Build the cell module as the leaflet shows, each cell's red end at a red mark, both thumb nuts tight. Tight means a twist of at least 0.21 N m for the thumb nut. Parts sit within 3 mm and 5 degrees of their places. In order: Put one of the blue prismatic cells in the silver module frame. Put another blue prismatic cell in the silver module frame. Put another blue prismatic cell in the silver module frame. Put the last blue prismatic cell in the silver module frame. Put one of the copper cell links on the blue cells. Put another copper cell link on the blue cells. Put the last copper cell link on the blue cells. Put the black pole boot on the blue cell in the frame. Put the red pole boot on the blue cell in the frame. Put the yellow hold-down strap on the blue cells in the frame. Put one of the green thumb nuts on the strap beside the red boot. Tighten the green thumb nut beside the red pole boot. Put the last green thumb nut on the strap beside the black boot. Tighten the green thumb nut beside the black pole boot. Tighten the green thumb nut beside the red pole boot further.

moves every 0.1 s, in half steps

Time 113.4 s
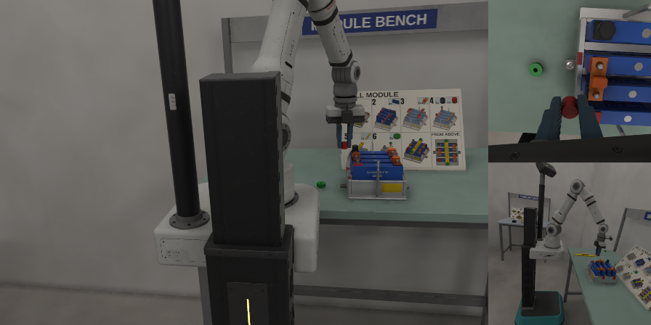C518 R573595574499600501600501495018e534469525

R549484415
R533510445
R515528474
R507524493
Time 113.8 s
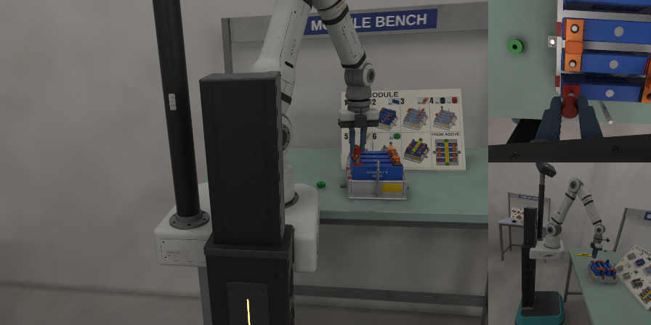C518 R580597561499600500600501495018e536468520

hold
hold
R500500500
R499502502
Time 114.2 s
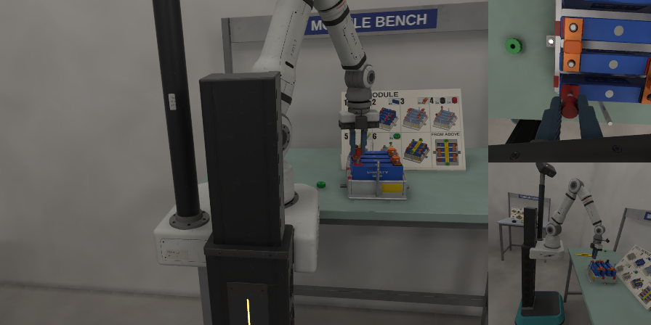C518 R581597561500600500600500495018e537468520

R500506500
R500508500
R500510500
R500512500
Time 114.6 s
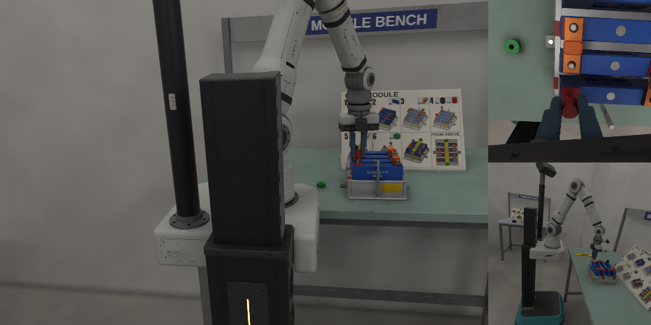C518 R580599561500600500600500495018e538469521

R500512500
R500510500
R500510500
R500510500
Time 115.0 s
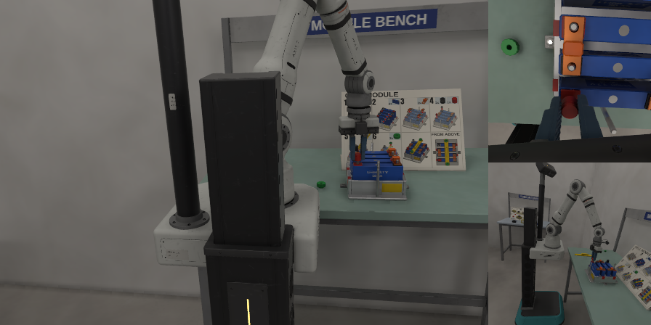C518 R581602561500600500600500495018e539470522

R500512500
R500512500
R500510500
R500508500
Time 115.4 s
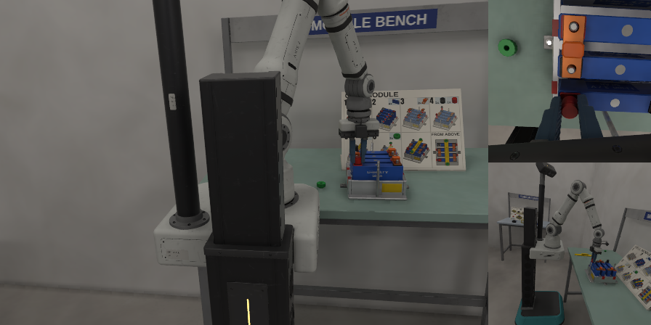C518 R581604561500600500600500495018e540471524

R500506500
hold
hold
R500500500
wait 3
R500500500500500500515
R500500500500500500511
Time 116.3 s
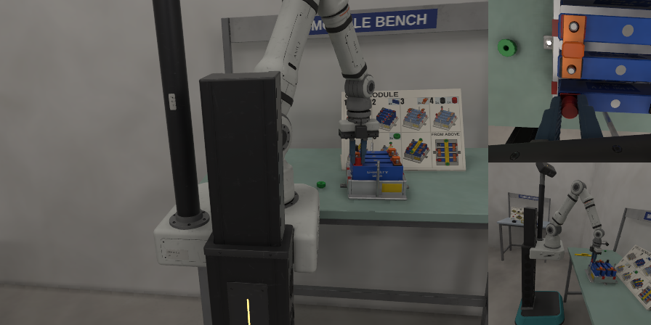C518 R581604561500600500600500495019e541471524

hold
hold
hold
hold
R500490500
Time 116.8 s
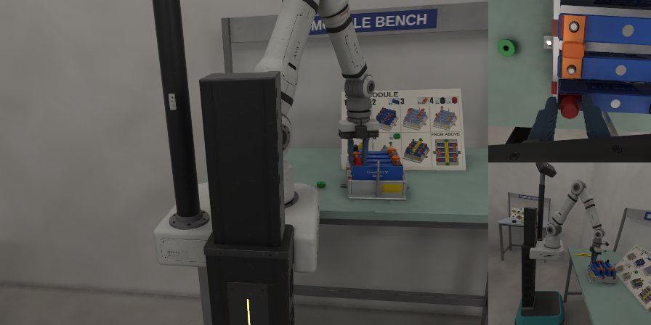C518 R581604561500600500600500495029e541471524

R500464500
R497444501
R490436500
R473450508500502500500
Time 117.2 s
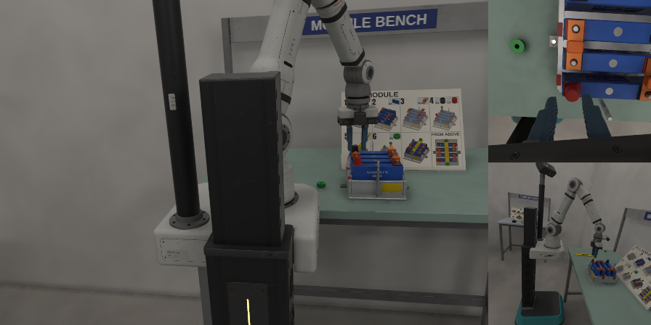C518 R579593562500600500600500495029e535467519

R441484518500504500500
R411514527500506500510
R391532535500508500500
R381538535500508500500
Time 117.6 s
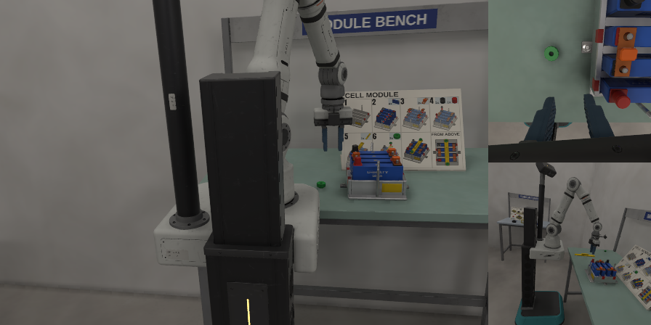C518 R559596568501600500599499490038e527465519

R379542535501508503500
R379540535501508503500
R377540537502508501500
R376538539502508501500
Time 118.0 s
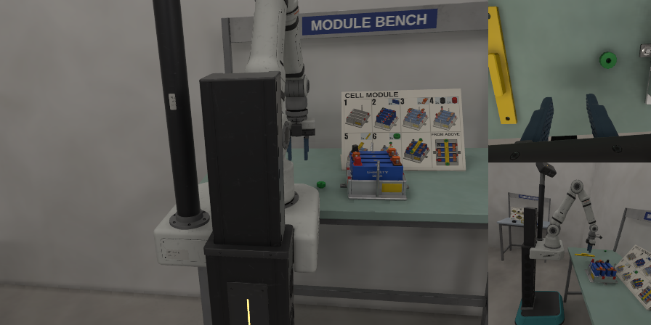C518 R533605576501600500599499484039e519467528

R377538537502508501500
R383538536501508503500
R394536531501506503500
R416534527502504501500
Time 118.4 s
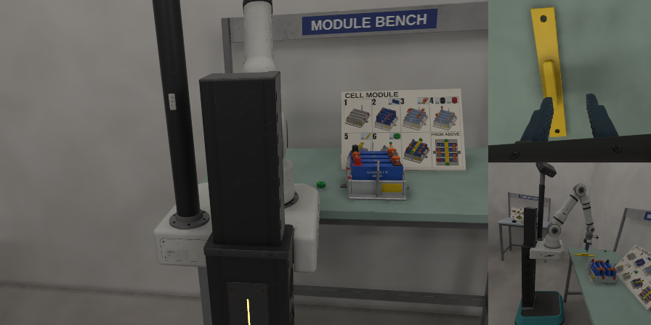C518 R509613583500600500598499479039e509471539

R450532516502504501500
R477526509
R492514504
hold
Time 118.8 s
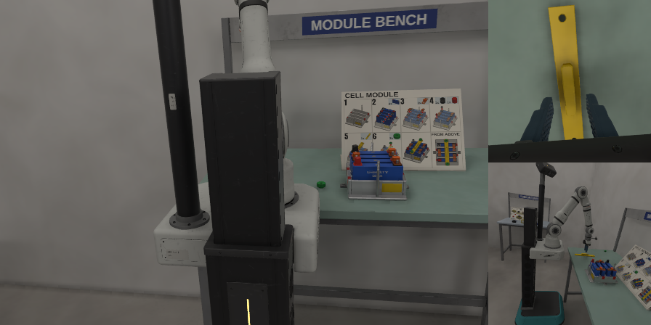C518 R504617585500600500597500477039e505475545

R500500500
hold
R501508498
R501526498
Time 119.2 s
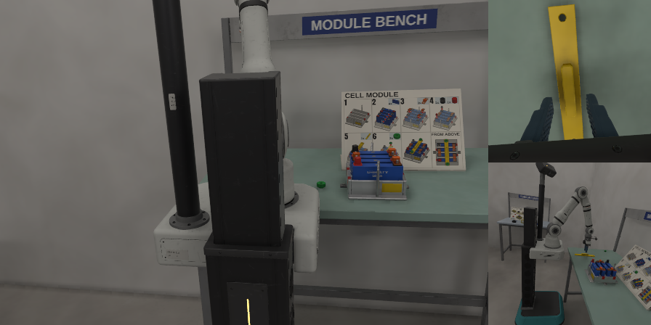C518 R504619585500600501597500477039e506475545

R502542501
R501548503
R502538501500500500460
R500520500
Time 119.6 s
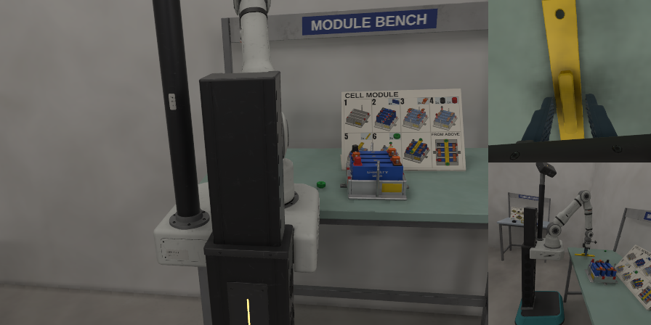C518 R505627585500600500597500477033e506481554

R500506500
hold
hold
hold
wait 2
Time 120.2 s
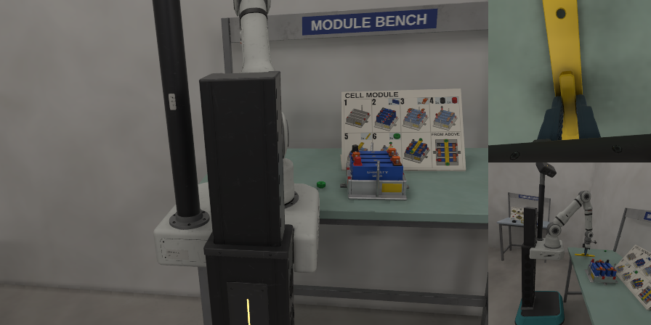C518 R504628585500600500597500477015e506481554

R501478498
R506458499
R529446496
R559446492
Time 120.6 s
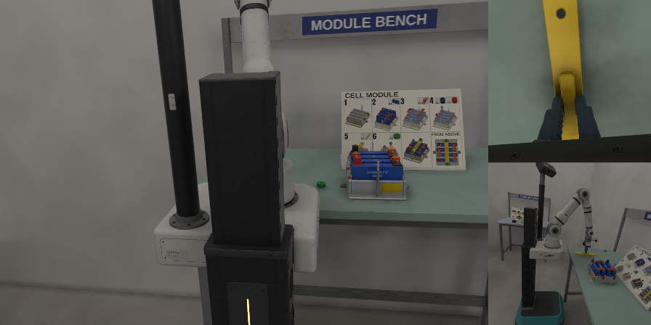C518 R507620585500600501597500477015e507477548

R590446489
R608446487500498500500
R618446487
R620450488
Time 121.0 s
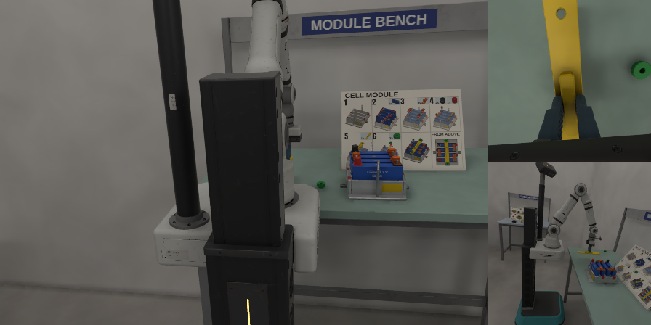C518 R529609582499600501598501478015e518470536

R620450488
R620450488498498499500
R620448488
R622450489499498497500
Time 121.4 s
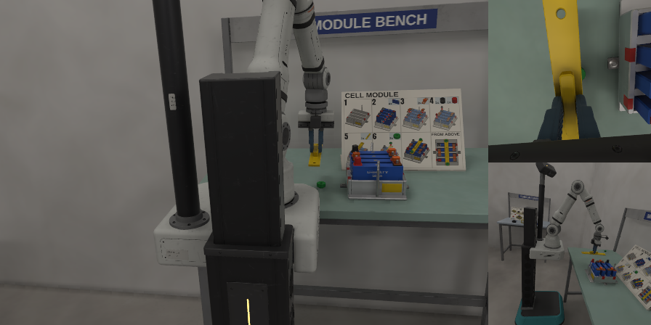C518 R555598579498600500598502479015e527468527

R623448487
R623448487499498497500
R623452487
R617460488
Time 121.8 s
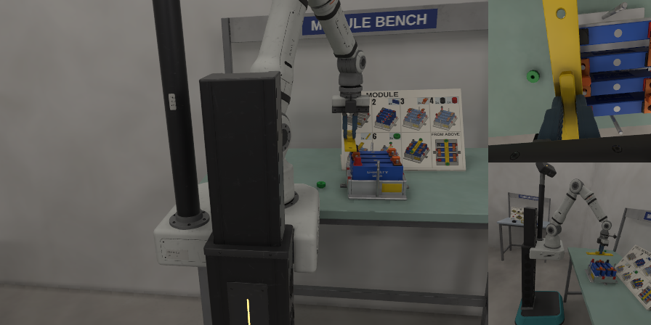C518 R581587576499600501598501480015e534469523

R601488491498498499500
R575520493
R543544498
R517550500501500498500
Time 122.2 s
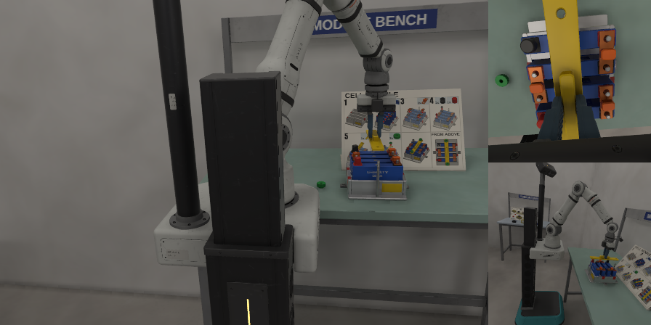C518 R597590574499600500598501481015e544473526

R503532499
hold
hold
hold
R500500500
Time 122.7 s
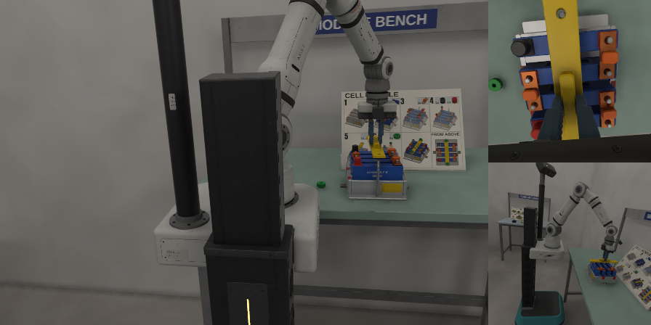C518 R598594574500600500598500481015e546474527

R500504500
R500508500
R500510500
R500510500
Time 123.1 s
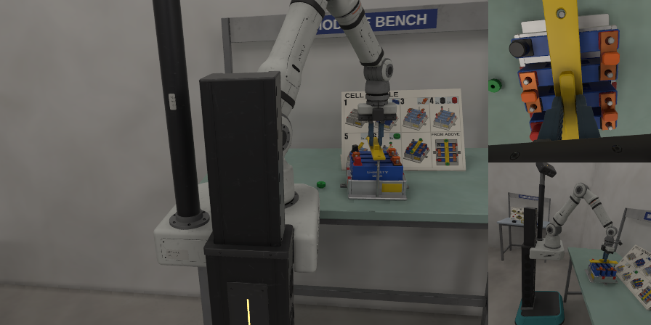C518 R598595575500600500598500481015e547475528

R498510499
R500510500
R500510500
R500510500
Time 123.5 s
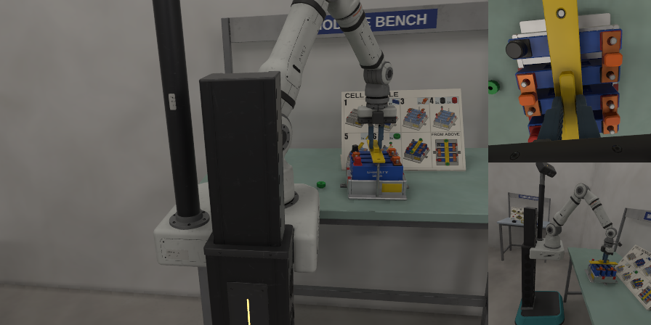C518 R598598575500600500598500481015e547476529

R500510500
R500510500
R500510500
R500510500
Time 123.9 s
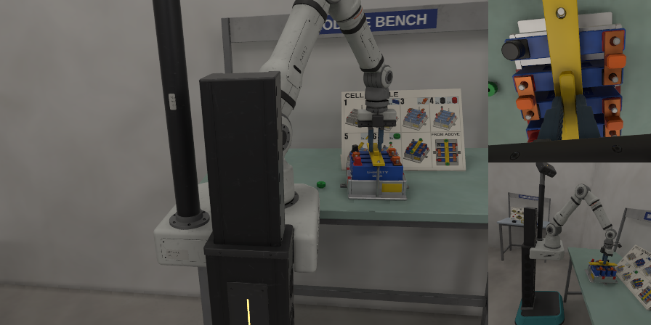C518 R598600575500600500598500481015e549477530

R500510500
R500510500
R500510500
R498508499
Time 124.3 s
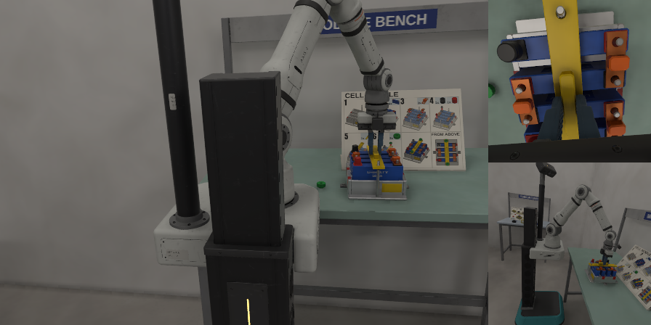C518 R598603575500600500598500481015e550478531

R498504499
hold
R500502500
hold
R500500500
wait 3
R500500500500500500515
R500500500500500500511
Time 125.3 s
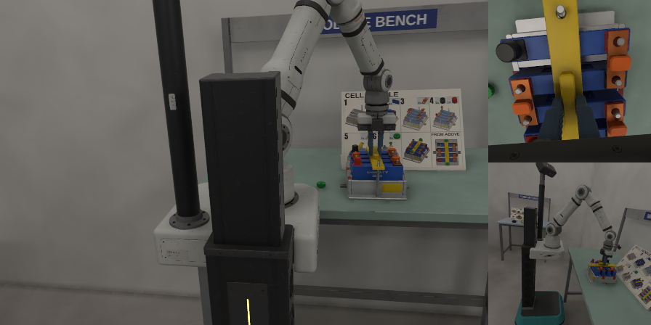C518 R598603575500600500598500481015e550478531

hold
hold
R500498500
R500480500
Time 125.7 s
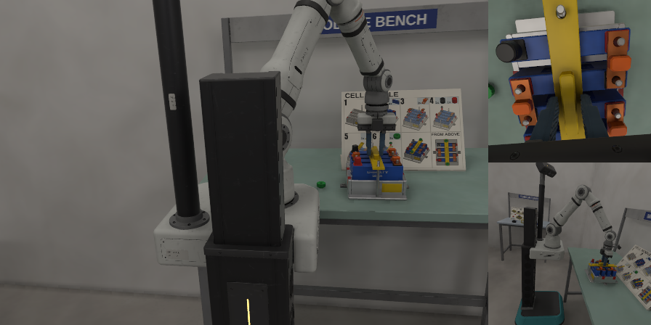C518 R598603575500600500598500481026e550478531

R498456499
R486442500500494500500
R466440503500484500500
R431462508499468502500
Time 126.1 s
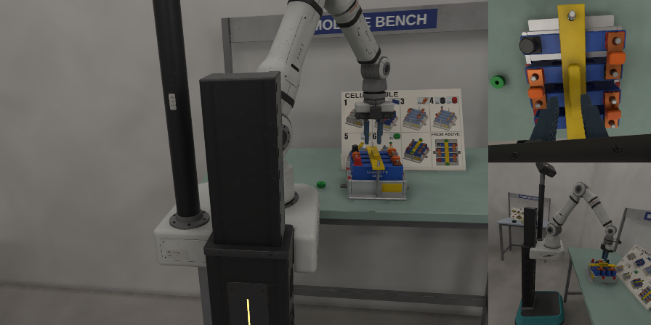C518 R594592575500600500599500487026e543473526

R399490513499456502526
R383516514500448500500
R382530513500446500500
R394548510500452500500
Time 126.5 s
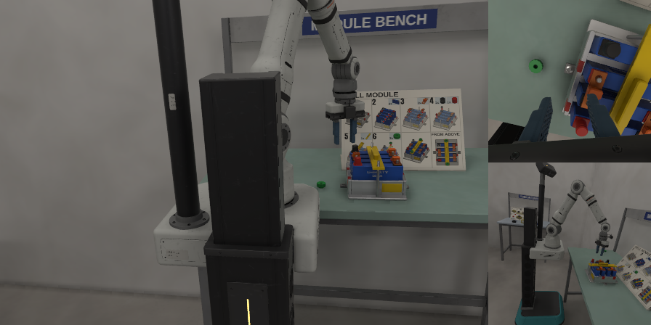C518 R571594578500600500597500523046e532469526

R411562507502460501500
R438576506501472503500
R462584503499482502500
R482576502500490500500
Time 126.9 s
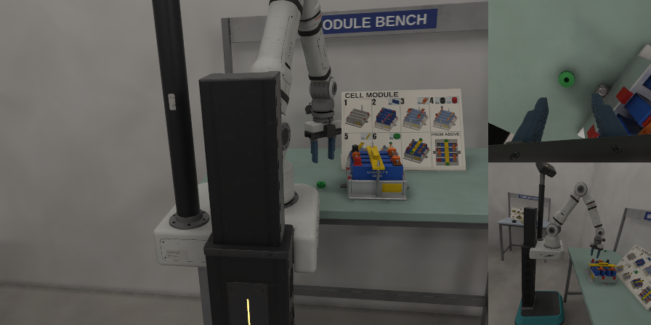C518 R557609579500600499590500544052e532473536

R493560500
R498534499
R500512500
hold
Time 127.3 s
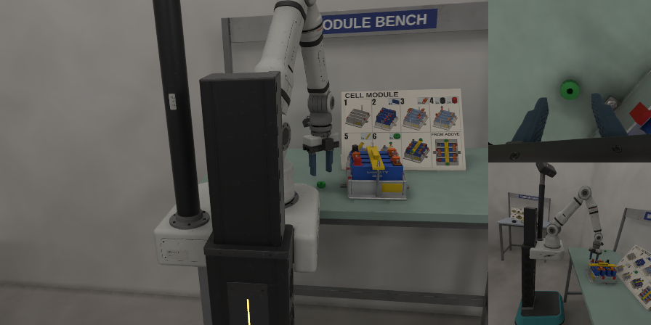C518 R556618579500600500589500546052e534477541

hold
R500522500
R500546500
R500554500
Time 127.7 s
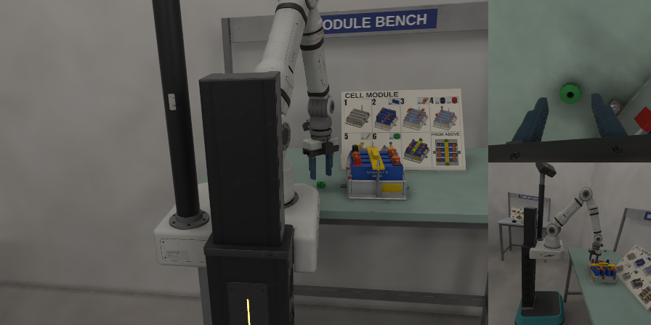C518 R556623579500600500589500546052e536480545

R500546500502500501460
R498528499502500501460
R500510500500500500460
R500502500500500500460
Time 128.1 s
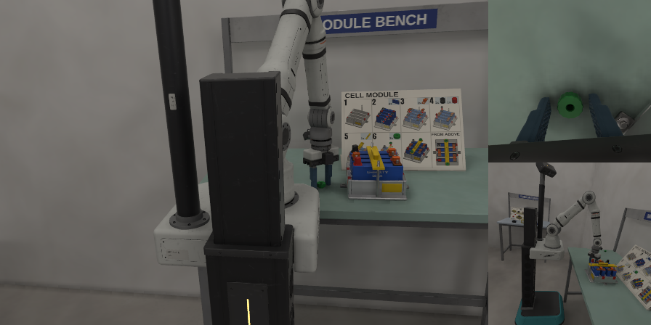C518 R556629579499600500589500546041e539484549

R498500499500500500460
hold
hold
hold
hold
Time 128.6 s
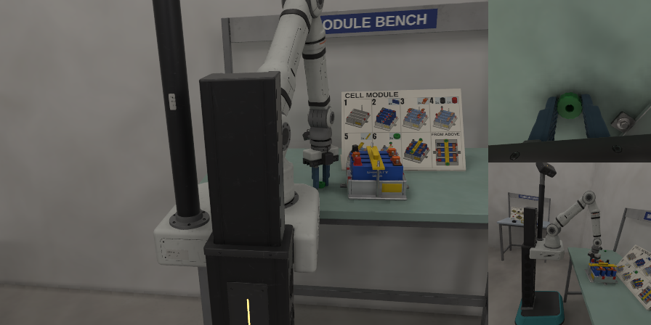C518 R556630579499600500589500546028e539484550

R500474500
R503444499500498500500
R508414491500492500500
R519398484500482500500
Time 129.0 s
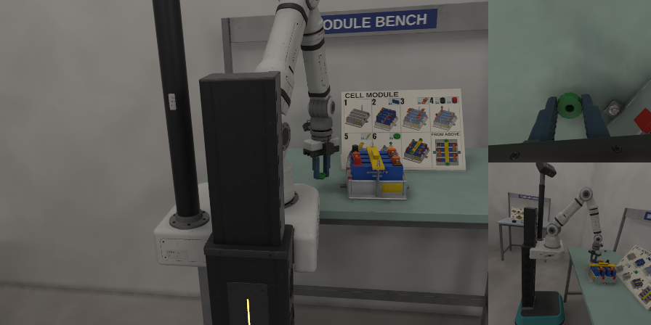C518 R556619578499600500588500548028e535478542

R535394473500462500500
R549400464500444500500
R564412452498428499500
R577426441498416499500
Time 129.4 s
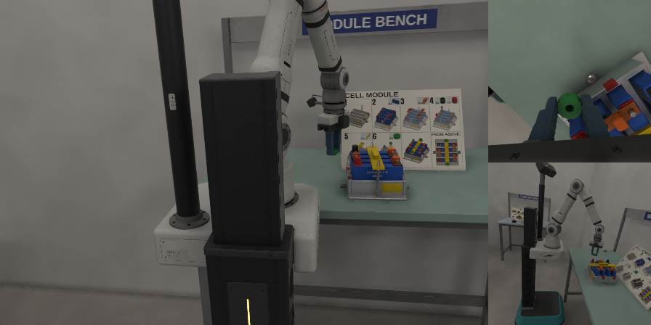C518 R567597571499600501563500578028e530467523

R583436436498408499500
R587446434498406499500
R585458437498408499500
R577476444498416499500
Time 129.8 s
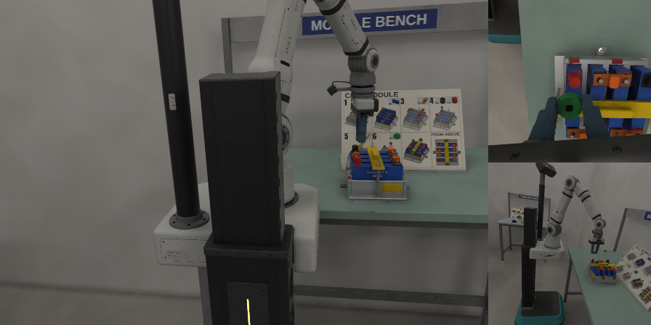C518 R585585557499600500499500600028e531465512

R559512456498436499500
R539544471500456500500
R519558486500476500500
R505552493
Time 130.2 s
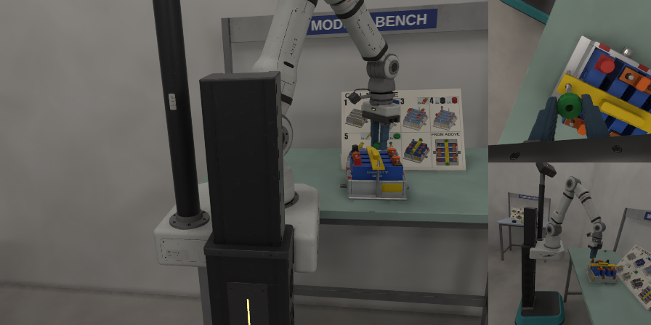C518 R594592550499600500464500593028e539467514

R498530499
hold
R500500500
hold
R500500500
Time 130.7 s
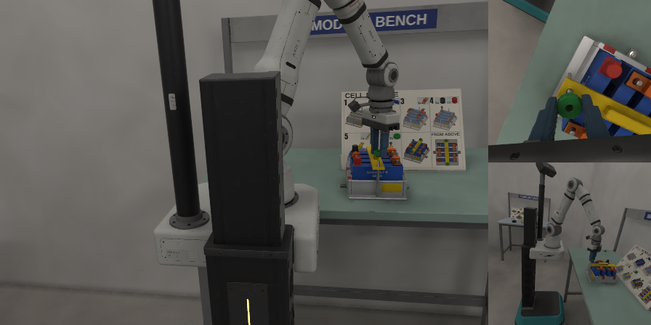C518 R594595550500600500464500593028e541469515

R500504500
R500506500
R500508500
R502508501
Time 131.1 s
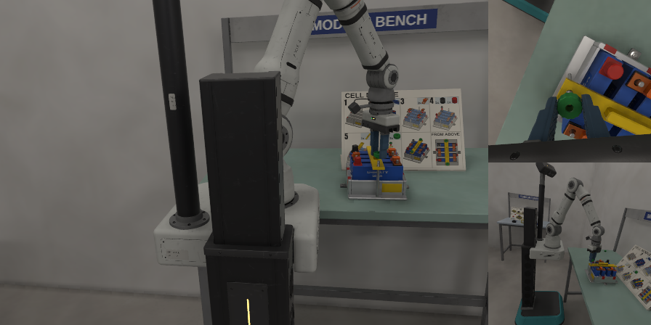C518 R594597550500600500464500593028e542469516

R502508501
R500510500
R500510500
R500510500
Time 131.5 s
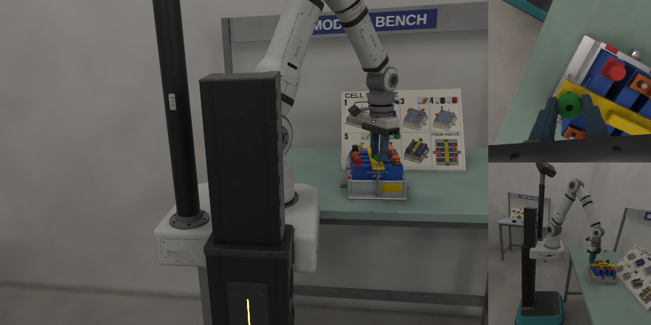C518 R594599550500600500464500593028e543470516

R500512500
R500512500
R500510500501500498500
R500510500
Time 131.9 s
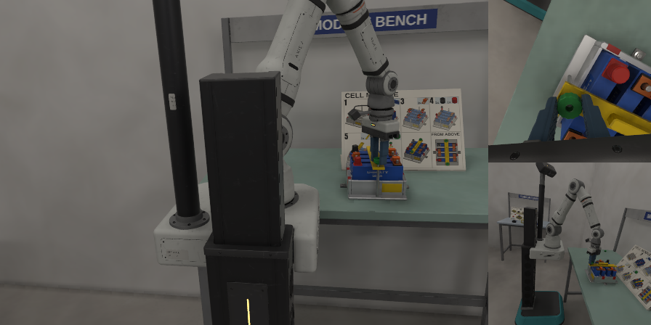C518 R594602550500600500464500593028e545471517

hold
hold
R500504500500546500500
R500502500500592500500
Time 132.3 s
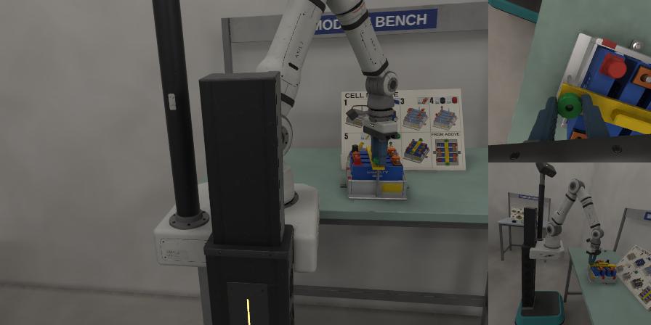C518 R594602550500600500486500599028e545471518

R502502501500610500500
R502502501500612500500
R502502501500614500500
R502502501500614500500
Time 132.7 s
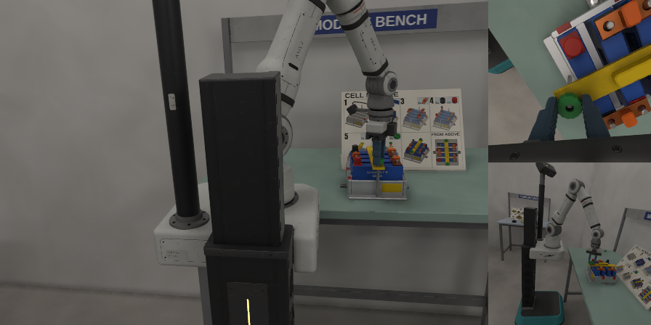C518 R594602550500600500564500577028e545471518

R502504501500612500500
R502504501500612500500
R502504501500612500500
R502504501500614500500
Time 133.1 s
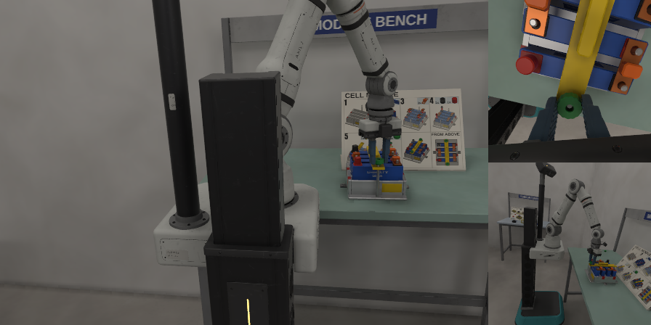C518 R593602550500600500600500505028e545471518

R502504501500614500500
R502504501500612500500
R502504501500612500500
R500502500501612498500
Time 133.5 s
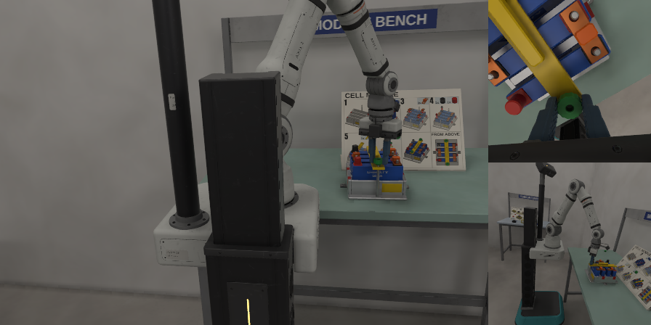C518 R593602550500600500570500429028e545471518

R500502500501614498500
R500502500500614500500
R500502500500612500500
R500502500500612500500
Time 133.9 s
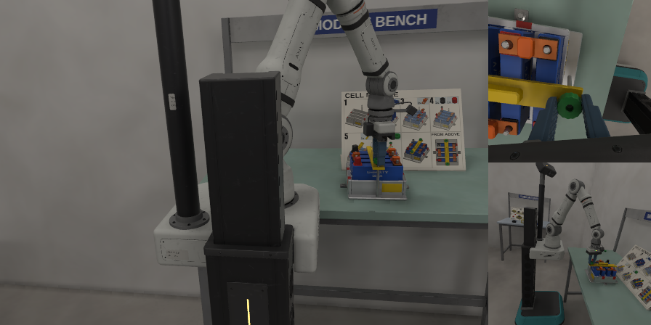C518 R593602551500600500494500400028e545471518

R502504501500612500500
R502504501500612500500
R500504500500612500500
R500504500501612498500
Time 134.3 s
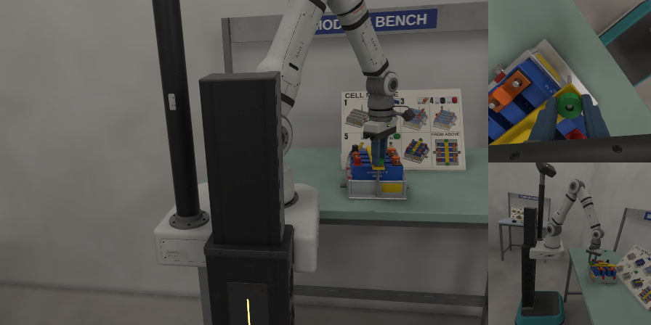C518 R594602551500600500422500437028e545471518

R500504500500612500500
R500504500500612500500
R500504500501612498500
R500504500500612500500
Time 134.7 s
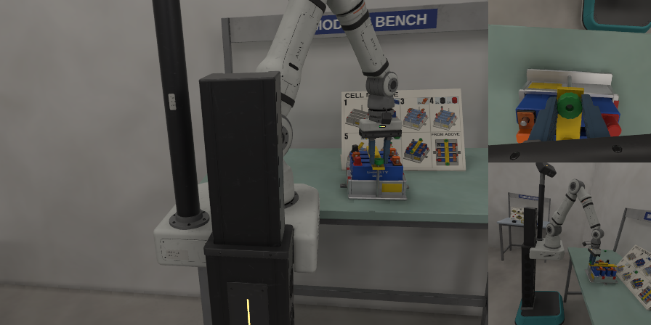C518 R594602551500600500401500515028e545471518

R500504500500612500500
R500504500500606500514
R500504500500568500510
R500504500500518500500
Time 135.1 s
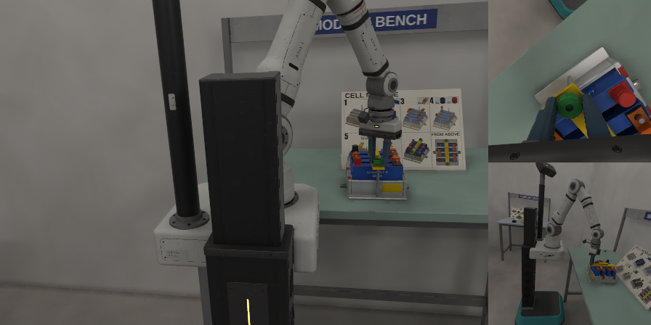C518 R594602550500600500427500569034e545471518

R502502501500456500500
R500500500500408500500
R500498500500388500500
R500498500500384500500
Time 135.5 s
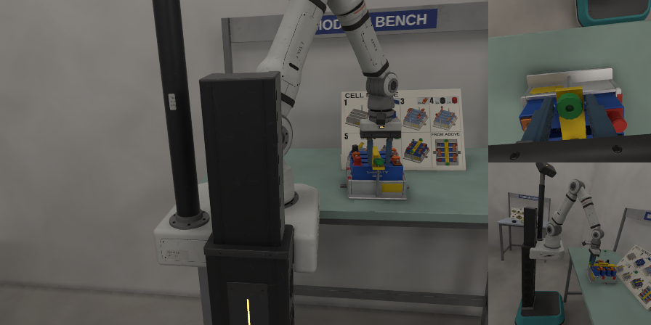C518 R594602551500600500400500510038e546471518

R500500500500382500500
R500500500500382500500
R500500500500384500500
R500498500500384500500
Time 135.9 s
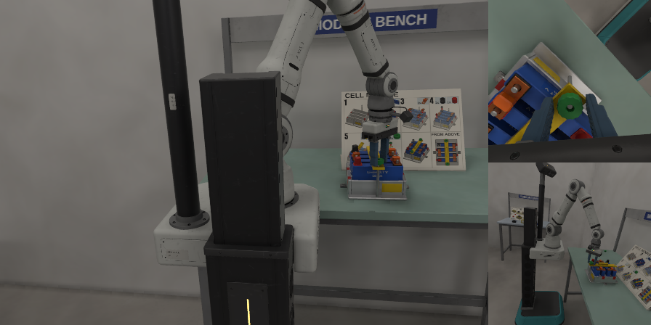C518 R594602551500600500429500430038e545471518

R500498500500382500500
R500500500500382500500
R500500500500384500500
R501500498500384500500
